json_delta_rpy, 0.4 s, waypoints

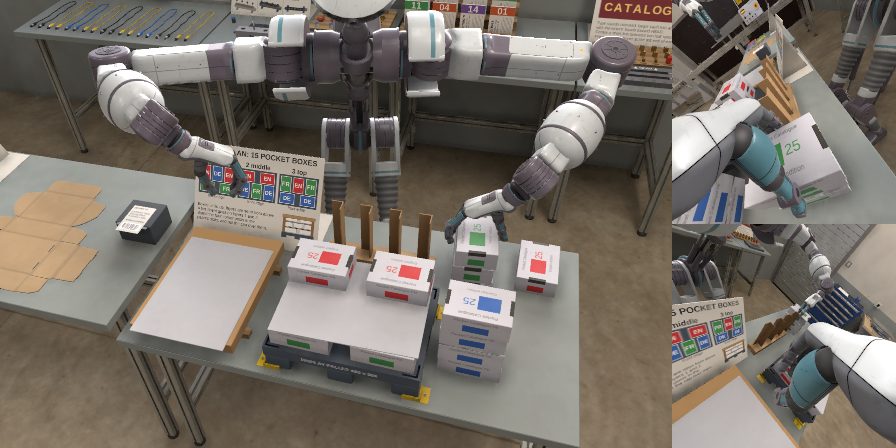R 474 -342 1087, 1 0 -100, -14 99 0, 31, tips 21 32 153, 30 83 155, 6 84 154. L 444 328 884, 0 0 -100, 8 100 0, 119, tips 21 14 152, 30 -131 153, 6 -130 154. Base. Camera 1657 38 2035, -74 -6 -67, -4 100 -5

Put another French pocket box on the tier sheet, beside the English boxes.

{"right": {"position": {"x": -0.5, "y": -0.1, "z": -0.1}, "rotation": {"roll": -0.3, "pitch": -0.3, "yaw": -0.4}, "grip": 0.25, "thumb": {"thumb_x": 0.3, "thumb_y": -0.2, "thumb_z": -0.2}, "index": {"index_x": 0.0, "index_y": 0.6, "index_z": 0.2}, "middle": {"middle_x": -0.2, "middle_y": -1.3, "middle_z": -0.6}}, "left": {"position": {"x": -0.2, "y": -0.2, "z": -0.1}, "rotation": {"roll": -0.1, "pitch": 0.0, "yaw": 0.1}, "grip": 0.97, "thumb": {"thumb_x": 0.0, "thumb_y": -5.8, "thumb_z": 1.1}, "index": {"index_x": 0.0, "index_y": 5.7, "index_z": 1.4}, "middle": {"middle_x": 0.0, "middle_y": 3.5, "middle_z": 0.0}}, "base": {"forward": 0.3, "left": -0.3, "turn_left": 0.0}}
